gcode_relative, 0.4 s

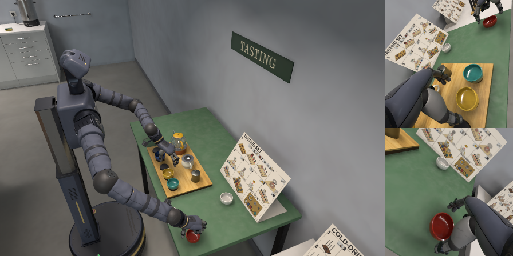R 427 -637 52, 0 0 -100, 100 9 0, 87, tips 15 -4 125, 23 98 126, 7 97 126, -10 40 66, -22 39 60. L 445 -205 135, 1 -1 -100, -71 71 -1, 81, tips 15 1 125, 24 -95 126, 6 -95 125, -10 -41 66, -22 -40 59. Base. Camera 135 -1361 1186, 31 77 -56, 93 -37 0

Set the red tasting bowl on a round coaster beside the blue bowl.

T1 G91 G1 X0.2 Y-0.4 Z-22.9 A0.0 B0.0 C0.0 S77.4
T1 M100 (thumb) -0.1 7.5 0.0
T1 M100 (index) 0.0 -5.4 0.0
T1 M100 (middle) 0.0 -7.7 0.0
T2 G91 G1 X39.2 Y62.2 Z49.3 A0.0 B0.0 C0.0 S81.3
T2 M100 (little) 0.9 1.0 -0.2
